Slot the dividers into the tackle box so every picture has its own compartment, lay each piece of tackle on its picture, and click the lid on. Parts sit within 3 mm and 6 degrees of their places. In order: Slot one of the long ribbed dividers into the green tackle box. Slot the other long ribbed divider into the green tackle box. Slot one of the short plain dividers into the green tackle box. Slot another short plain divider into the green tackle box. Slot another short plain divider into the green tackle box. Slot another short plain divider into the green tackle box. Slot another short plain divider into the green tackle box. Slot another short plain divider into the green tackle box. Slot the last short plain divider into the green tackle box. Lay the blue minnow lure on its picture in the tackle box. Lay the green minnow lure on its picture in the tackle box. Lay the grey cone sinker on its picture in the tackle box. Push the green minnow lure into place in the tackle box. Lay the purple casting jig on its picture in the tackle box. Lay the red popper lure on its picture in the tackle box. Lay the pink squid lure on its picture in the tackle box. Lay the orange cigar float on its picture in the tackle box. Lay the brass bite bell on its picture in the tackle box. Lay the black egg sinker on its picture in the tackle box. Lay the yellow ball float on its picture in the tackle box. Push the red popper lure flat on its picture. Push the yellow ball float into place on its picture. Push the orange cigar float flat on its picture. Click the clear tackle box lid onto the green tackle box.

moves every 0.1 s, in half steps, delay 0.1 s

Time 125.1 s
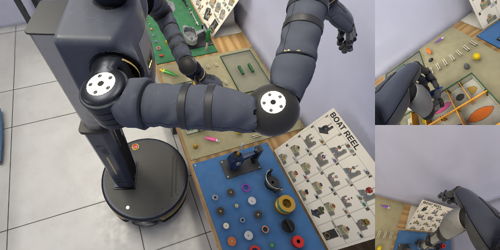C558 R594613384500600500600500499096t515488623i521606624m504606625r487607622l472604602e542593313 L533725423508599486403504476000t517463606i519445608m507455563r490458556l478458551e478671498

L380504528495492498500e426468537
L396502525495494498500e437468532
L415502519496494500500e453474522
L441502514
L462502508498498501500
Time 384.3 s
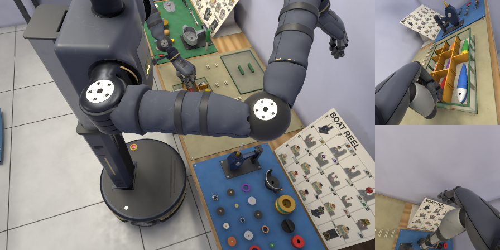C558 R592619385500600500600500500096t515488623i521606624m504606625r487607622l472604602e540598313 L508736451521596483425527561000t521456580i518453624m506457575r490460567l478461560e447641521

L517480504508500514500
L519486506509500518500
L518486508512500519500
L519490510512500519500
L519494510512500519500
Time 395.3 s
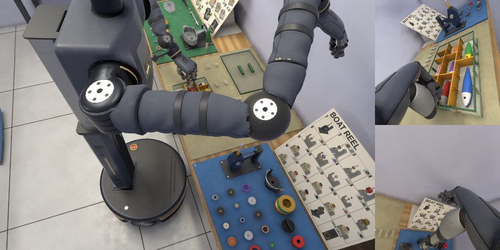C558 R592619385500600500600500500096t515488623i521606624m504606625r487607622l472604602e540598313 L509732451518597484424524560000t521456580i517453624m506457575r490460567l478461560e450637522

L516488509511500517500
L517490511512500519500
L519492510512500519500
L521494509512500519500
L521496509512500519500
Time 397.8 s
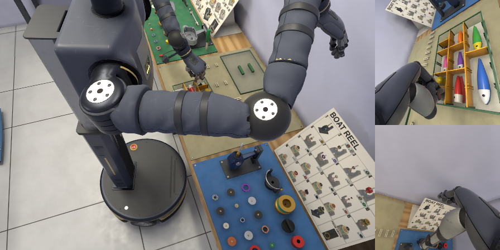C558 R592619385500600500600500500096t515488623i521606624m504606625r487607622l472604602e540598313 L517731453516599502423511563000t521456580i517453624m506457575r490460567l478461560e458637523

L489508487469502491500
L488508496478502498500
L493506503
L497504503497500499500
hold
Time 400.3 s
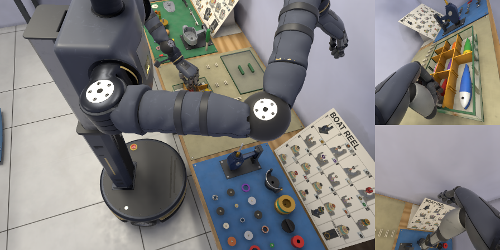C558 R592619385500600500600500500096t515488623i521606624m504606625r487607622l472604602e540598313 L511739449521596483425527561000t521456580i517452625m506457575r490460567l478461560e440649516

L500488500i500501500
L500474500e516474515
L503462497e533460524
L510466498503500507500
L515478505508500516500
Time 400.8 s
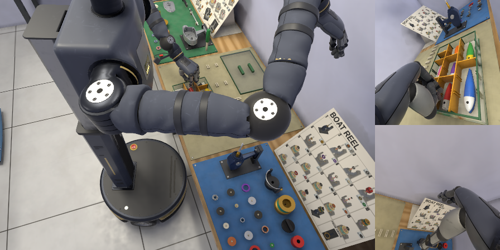C558 R592619385500600500600500500096t515488623i521606624m504606625r487607622l472604602e540598313 L512733449521596483425527561000t521456580i517452625m506457575r490460567l478461560e444644519

L518486514512500521500
L516490515513500523500
L514492514512500521500
L514492514512500521500
L516492513512500521500
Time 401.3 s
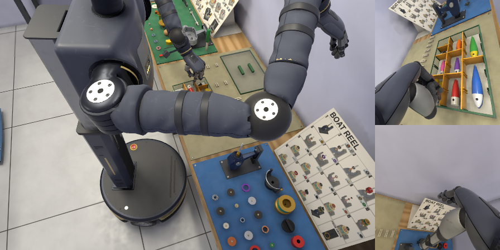C558 R592619385500600500600500500096t515488623i521606624m504606625r487607622l472604602e540598313 L516730453502600494422506562000t521456580i517452625m506457575r490460567l478461560e463633524

L519494510512502521500
L519496510513502523500
L523498515515500528500
L526498518518500532500
L523498515515502528500
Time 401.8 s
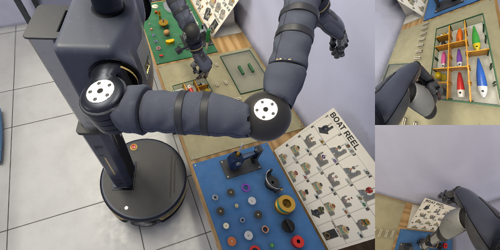C558 R592619385500600500600500500096t515488623i521606624m504606625r487607622l472604602e540598313 L520729457480598507424480562000t521456580i517452625m506457575r490460567l478461560e470633523

L516498509510502522500
L508500505506500511500
hold
hold
L503500497498500494500
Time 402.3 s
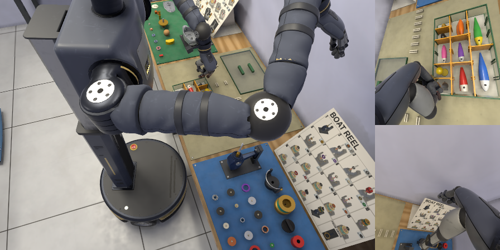C558 R592619385500600500600500500096t515488623i521606624m504606625r487607622l472604602e540598313 L523729460468594514428466561000t521456580i517452625m506457575r490460567l478461560e476637522

L509500490492500486500
L513502484486500475500
L518504480482498468500
L521508477477498462500
L522510474475498458500
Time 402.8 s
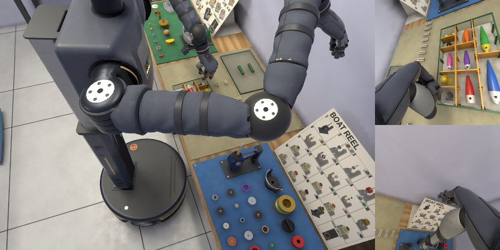C558 R592619385500600500600500500096t515488623i521606624m504606625r487607622l472604602e540598313 L528730455491600501422492563000t521456580i517452625m506457575r490460567l478461560e472637522

L520512473476500460500
L516512475478500464500
L513512482483500472500
L507510491488500481500
L505506496494500489500
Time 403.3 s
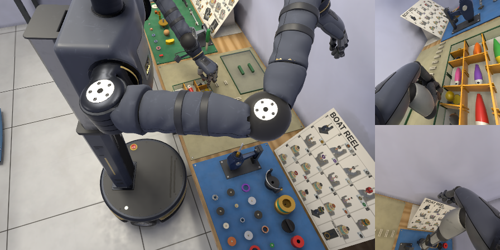C558 R592619385500600500600500500096t515488623i521606624m504606625r487607622l472604602e540598313 L533732449518597484424524561000t521456580i517452625m506457575r490460567l478461560e463645520

hold
hold
hold
L500514500501500497500
L497526499
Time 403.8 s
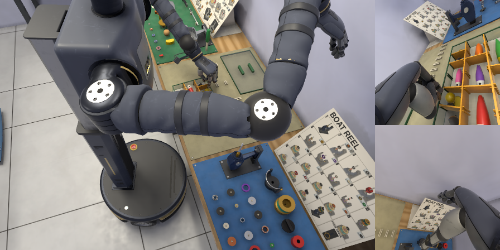C558 R592619385500600500600500500096t515488623i521606624m504606625r487607622l472604602e540598313 L533733449521596482425527561000t521456580i517452625m506457575r490460567l478461560e460648519

L497526499
L500516500
L500510500
L500506500
L496504500
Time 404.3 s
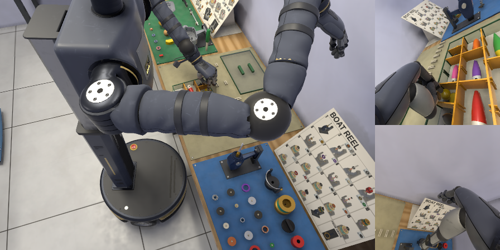C558 R592619385500600500600500500096t515488623i521606624m504606625r487607622l472604602e540598313 L533738449522596483426528561000t521456580i517452625m506457575r490460567l478461560e458653517

L494502500500498500500i500501500
L491502499
L491502499
L491502499
L492504501
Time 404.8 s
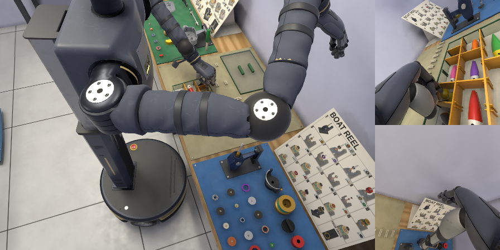C558 R592619385500600500600500500096t515488623i521606624m504606625r487607622l472604602e540598313 L531738448522596483425528560000t521456580i517453624m506457575r490460567l478461560e456653517

L489504500
L489504500i500499500
hold
hold
hold
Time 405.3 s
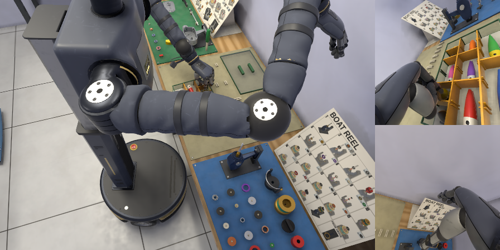C558 R592619385500600500600500500096t515488623i521606624m504606625r487607622l472604602e540598313 L530738448522596483425528560000t521456580i518454624m506457575r490460567l478461560e454653516

L500502500
L501500502
Li499497501
L500498500
Li499496501
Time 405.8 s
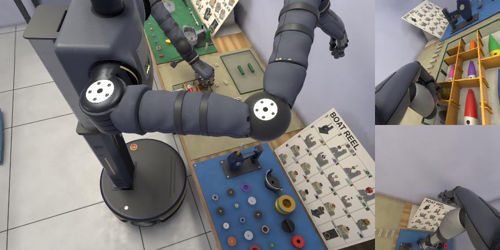C558 R592619385500600500600500500096t515488623i521606624m504606625r487607622l472604602e540598313 L530738449522596483425528560000t521456580i517454624m506457575r490460567l478461560e454653517

L499496498i499496501
L500494500
L500494500i499497501
L500494500i500498501
L500482500i500499500
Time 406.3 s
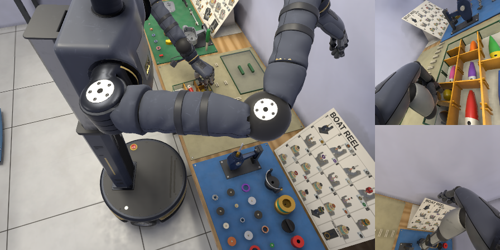C558 R592619385500600500600500500096t515488623i521606624m504606625r487607622l472604602e540598313 L530737448522596483425528560000t521456580i517452625m506457575r490460567l478461560e454652517

L502472499501500502500
L507474502505502509500
L514480508512502519500i500501500e564454521
L516482515514500525500i500502499
L518486519515500528500i500501500
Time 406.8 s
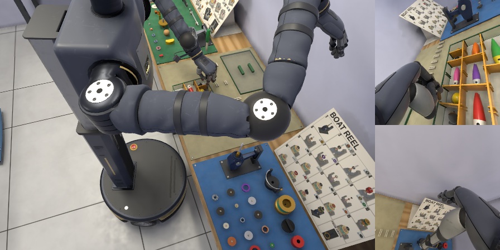C558 R592619385500600500600500500096t515488623i521606624m504606625r487607622l472604602e540598313 L532731450510599489423515562000t521456580i517453624m506457575r490460567l478461560e465642521

L519490523518500532500i500499500
L521490522520502535500i500499500
L520492520520502535500
L525496521520502535500e539522485
L522498519519500533500e539526483
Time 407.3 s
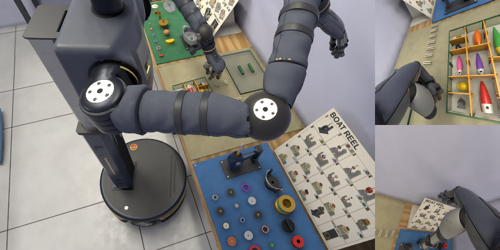C558 R592619385500600500600500500096t515488623i521606624m504606625r487607622l472604602e540598313 L536729457480598507424480562000t521456580i518455624m506457575r490460567l478461560e479640520

L516498515514500525500
L510498509508500514500
hold
L500500500
hold
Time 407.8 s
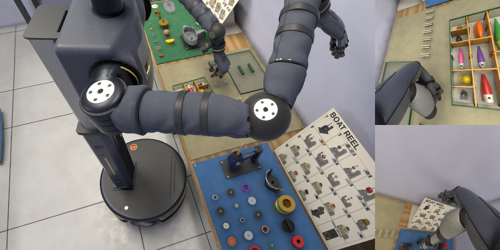C558 R592619385500600500600500500096t515488623i521606624m504606625r487607622l472604602e540598313 L538729460468594514428466561000t521456580i518455624m506457575r490460567l478461560e483643518

hold
L496500495498500494500
L488500490492500486500
L477502483486500475500
L469504480482498468500
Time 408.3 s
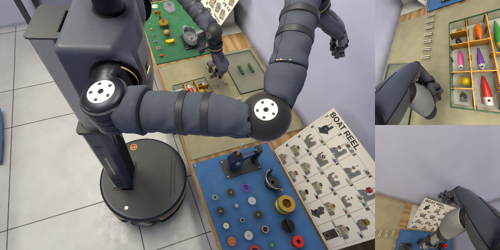C558 R592619385500600500600500500096t515488623i521606624m504606625r487607622l472604602e540599313 L537729458474596510426474562000t521456580i518455624m506457575r490460567l478461560e481642519

L468506478481498467500
L470508477481500467500
L470508477480500469500
L473508478483500472500
L475510479484500474500
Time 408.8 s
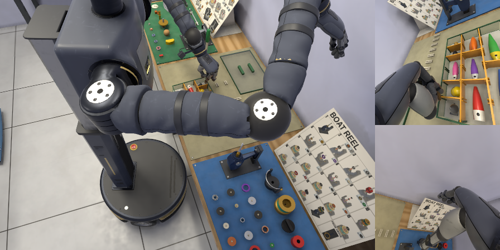C558 R592619385500600500600500500096t515488623i521606624m504606625r487607622l472604602e540599313 L530731452503600493422507563000t521456580i518455624m506457575r490460567l478461560e470639522

L478510481484500476500
L481510488488500481500
L485508495492500486500
hold
L498502501
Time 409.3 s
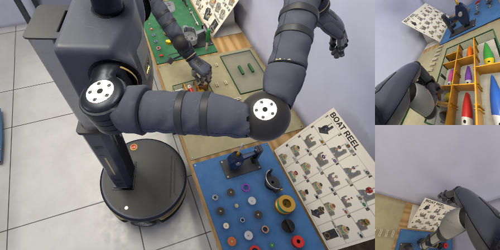C558 R592619385500600500600500500096t515488623i521606624m504606625r487607622l472604602e540599313 L525733448521596482426527561000t521456580i518455624m506457575r490460567l478461560e453648519

hold
hold
L497512499502498499500
L497524499
L497524499
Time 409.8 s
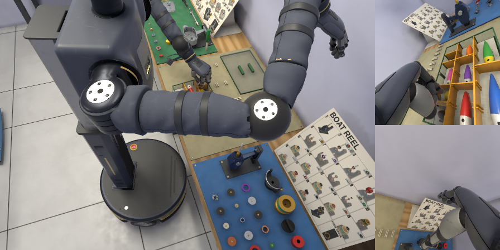C558 R592619385500600500600500500096t515488623i521606624m504606625r487607622l472604602e540599313 L525735448521596483425527560000t521456580i518455624m506457575r490460567l478461560e452649518

L500514500
L500510500
hold
L498504501
hold
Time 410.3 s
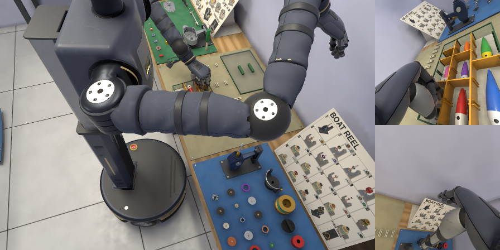C558 R592619385500600500600500500096t515488623i521606624m504606625r487607622l472604602e540599313 L525738448521596483425527560000t521456580i518455624m506457575r490460567l478461560e451652517

L500502500
hold
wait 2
Li499497501
hold
Li499497501
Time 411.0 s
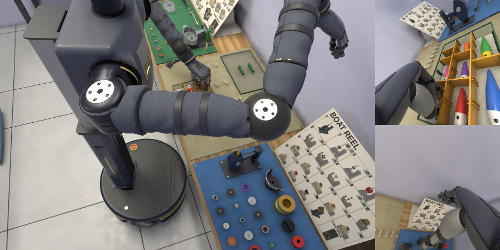C558 R592619385500600500600500500096t515488623i521606624m504606625r487607622l472604602e540599313 L525738448521596483425527560000t521456580i518454624m506457575r490460567l478461560e451652517

Li499496501
hold
Li499496501
hold
Li499495501
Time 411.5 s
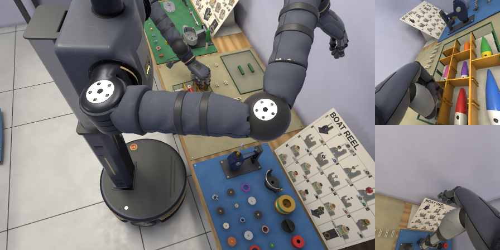C558 R592619385500600500600500500096t515488623i521606624m504606625r487607622l472604602e540599313 L525738448521596483425527560000t521456580i517453624m506457575r490460567l478461560e451652517

L502500499
L504500500i499495502
L505500502i499494502
L505500502i499495501
L507500502
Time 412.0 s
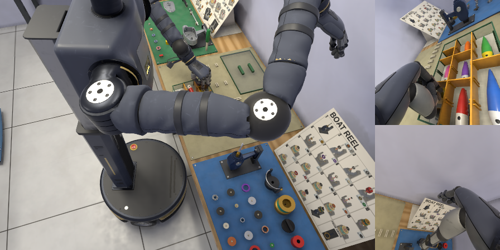C558 R592619385500600500600500500096t515488623i521606624m504606625r487607622l472604602e540599313 L526738448521596483425527560000t521456580i517449626m506457575r490460567l478461560e452652517

Li500498500
L504500500i500499500
L504500500i500501500
L504500500i500502500
L504500500i500503500
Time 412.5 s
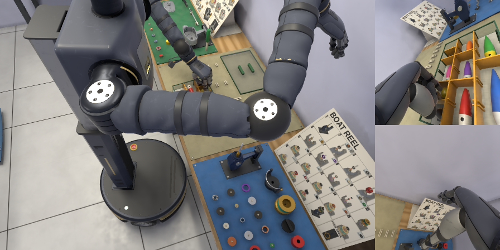C558 R592619385500600500600500500096t515488623i521606624m504606625r487607622l472604602e540599313 L527738448521596483425527560000t521456580i516447626m506457575r490460567l478461560e453652517

L504500500
L503500501i500503499
L501498502i500503499
L500496500
L500494500
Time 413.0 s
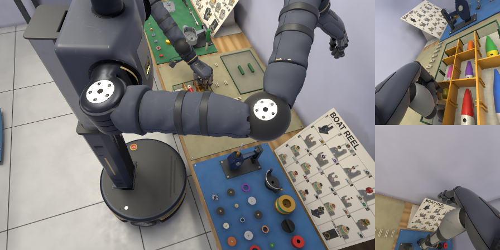C558 R592619385500600500600500500096t515488623i521606624m504606625r487607622l472604602e540599313 L528738448521596483425527560000t521456580i517452624m506457575r490460567l478461560e454652517

L500490500i500499500
L500480500
L501472497501500502500
L509474501504500509500
L515480507508502516500i500498501
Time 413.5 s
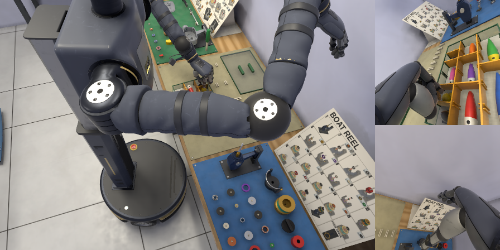C558 R592619385500600500600500500096t515488623i521606624m504606625r487607622l472604602e540599313 L528734448521596483425527560000t521456580i518454624m506457575r490460567l478461560e455649519

L518486513512502521500
L516488515513500523500
L518488519516500526500
L520490520518500530500e544484498
L522492519518502532500
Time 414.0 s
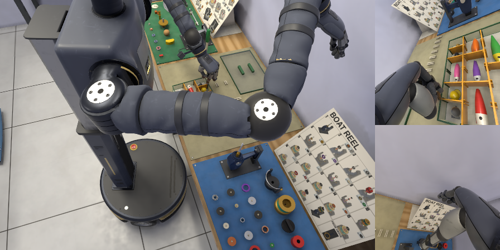C558 R592619385500600500600500500096t515488623i521606624m504606625r487607622l472604602e540598313 L532730453499600496422502563000t521456580i518452624m506457575r490460567l478461560e474637522

L522496519517502534500
L527496522520500535500
L524498519518500530500
L518498513512502521500
L507498508507500512500
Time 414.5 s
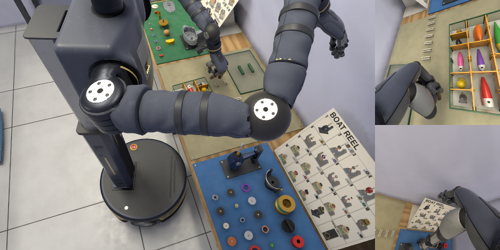C558 R592619385500600500600500500096t515488623i521606624m504606625r487607622l472604602e540598313 L537729459473596511426472561000t521456580i518452624m506457575r490460567l478461560e483639519

hold
L500500500
hold
hold
L499500498499500496500
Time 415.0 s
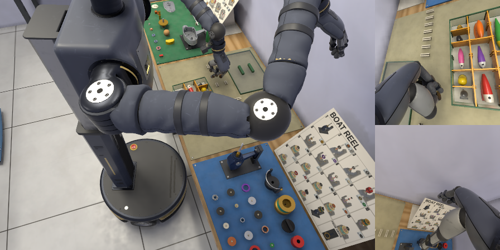C558 R592619385500600500600500500096t515488623i521606624m504606625r487607622l472604602e540598313 L538729460468594514428466560000t521456580i518452624m506457575r490460567l478461560e485640518

L494500496494500489500
L489502493488500481500
L483504489483500472500
L481506488481500467500
L481508488480498465500
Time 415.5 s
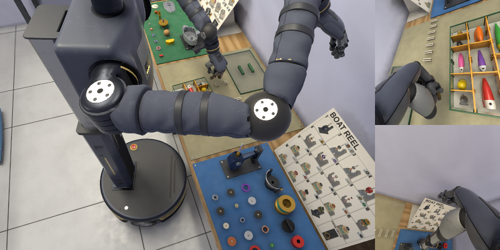C558 R592619385500600500600500500096t515488623i521606624m504606625r487607622l472604602e540598313 L536730457483599505424484563000t521456580i518452624m506457575r490460567l478461560e480638520

L481510488478498465500
L483510489480500469500
L486508490484500474500
L488508492487500477500
L491508493488500481500
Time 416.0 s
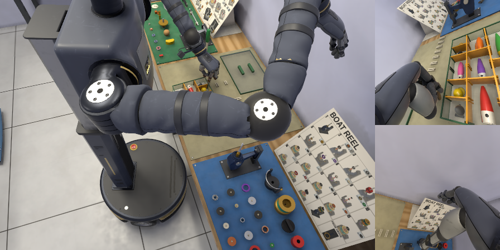C558 R592619385500600500600500500096t515488623i521606624m504606625r487607622l472604602e540598313 L533732454511599488423517562000t521456580i518452625m506457575r490460567l478461560e468639522

L492508497492500486500
L494506500496500491500
L498504501498500494500
L500502500
hold
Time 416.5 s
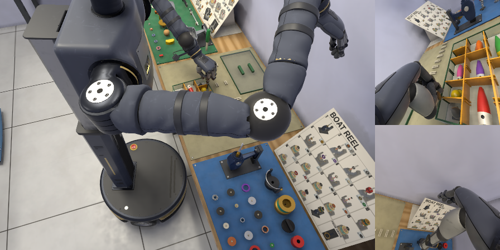C558 R592619385500600500600500500096t515488623i521606624m504606625r487607622l472604602e540598313 L532733453521596482426528561000t521456580i518452625m506457575r490460567l478461560e457646520

hold
L498516501
L497532499500498500500
L497534499
L498526501
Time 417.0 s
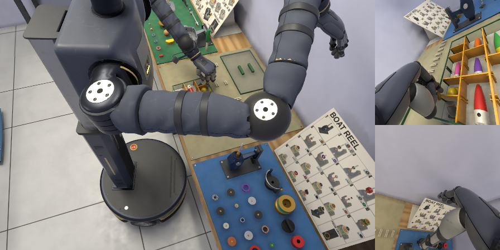C558 R592619385500600500600500500096t515488623i521606624m504606625r487607622l472604602e540598313 L532737453521596482425528560000t521456580i518452625m506457575r490460567l478461560e456649519

L500516500
L500508500
L497502499
L495502498
L493500498
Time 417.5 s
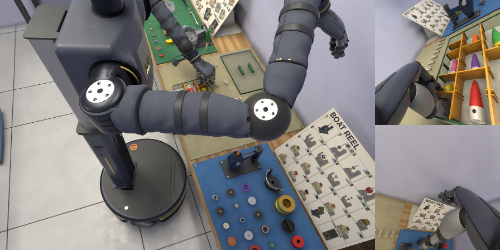C558 R592619385500600500600500500096t515488623i521606624m504606625r487607622l472604602e540598313 L531740453521596482425528560000t521456580i518452625m506457575r490460567l478461560e456652517

L493500498
hold
L499498498
L502496499
L503492501
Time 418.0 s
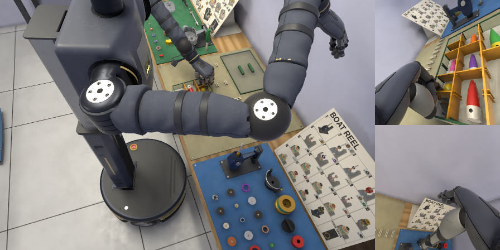C558 R592619385500600500600500500096t515488623i521606624m504606625r487607622l472604602e540598313 L530740453521596483425528560000t521456580i518452625m506457575r490460567l478461560e454652517

L503484501
L500474500
L498470501
L502468499503500501500
L506474500505502509500
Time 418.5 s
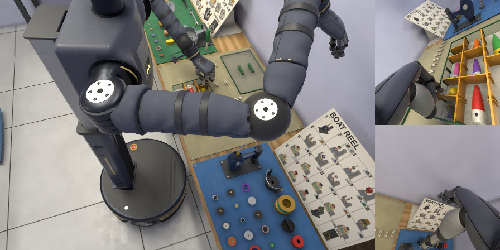C558 R592619385500600500600500500096t515488623i521606624m504606625r487607622l472604602e540598313 L531735453521596483425527560000t521456580i518452625m506457575r490460567l478461560e455649519

L511482500508502516500
L513486506512500519500
L512488510513500523500e554466507
L515490511517500528500e548476503
L517490511518502532500
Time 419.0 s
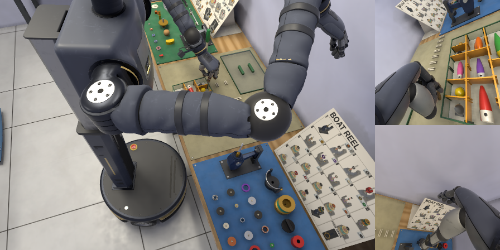C558 R592619385500600500600500500096t515488623i521606624m504606625r487607622l472604602e540598313 L533731455505600492422509562000t521456580i518452625m506457575r490460567l478461560e468639522

L519490512519502533500
L521492511520500535500
L521496511520500535500
L519498510516502530500
L514500508510502522500
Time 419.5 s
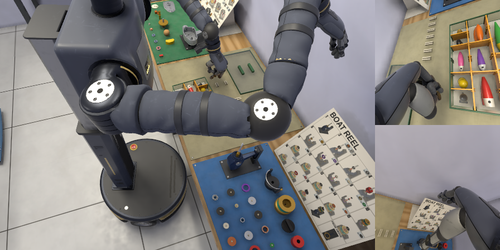C558 R592619385500600500600500500096t515488623i521606624m504606625r487607622l472604602e540598313 L537729459474596510426474562000t521456580i518452625m506457575r490460567l478461560e480639520

L506500504506500511500
hold
L500498500
hold
hold
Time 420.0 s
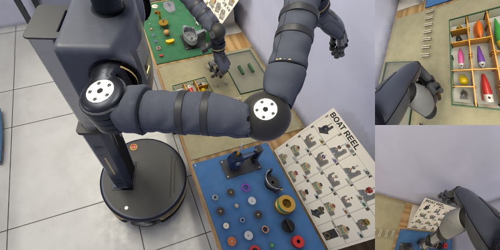C558 R592619385500600500600500500096t515488623i521606624m504606625r487607622l472604602e540598313 L538729460467594514428466561000t521456580i518452625m506457575r490460567l478461560e485641518

L495502498498500494500
L487502494493500488500
L474502488488498479500
L466502485482498470500
L465504481482500468500
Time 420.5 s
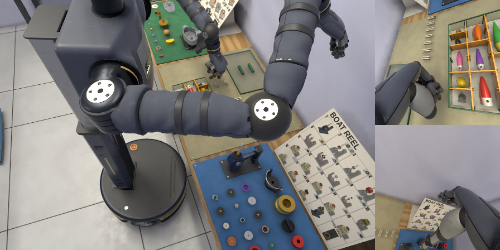C558 R592619385500600500600500500096t515488623i521606624m504606625r487607622l472604602e540598313 L535729458478597507424479562000t521456580i518452625m506457575r490460567l478461560e480640520

L468506484482500470500
L471508485483498472500
L470508483484500474500
L473508485486500475500
L478508487487500477500
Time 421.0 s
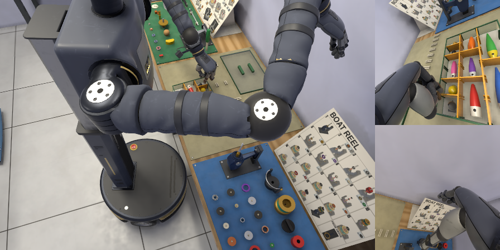C558 R592619385500600500600500500096t515488623i521606624m504606625r487607622l472604602e540598313 L528731453505600492423509563000t521456580i518452625m506457575r490460567l478461560e469637523

L479508489488500479500e443530492
L481508488489500483500e439534487
L485508493492500486500
L489506500
hold
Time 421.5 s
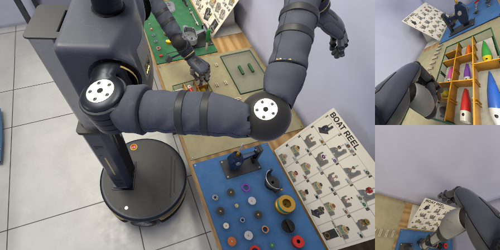C558 R592619385500600500600500500096t515488623i521606624m504606625r487607622l472604602e540598313 L523733450521596483425527561000t521456580i518452625m506457575r490460567l478461560e452645520

hold
hold
L500518500499498498500
L497534499
L497532499
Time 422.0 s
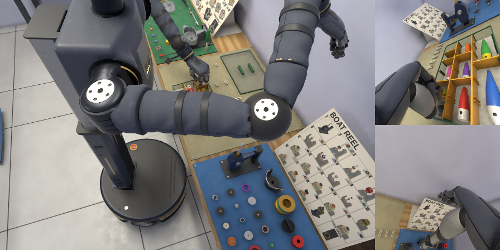C558 R592619385500600500600500500096t515488623i521606624m504606625r487607622l472604602e540598313 L523735450521596483425528560000t521456580i518452625m506457575r490460567l478461560e451647519

L500520500
L500512500
L500508500
L503502501
L503500501
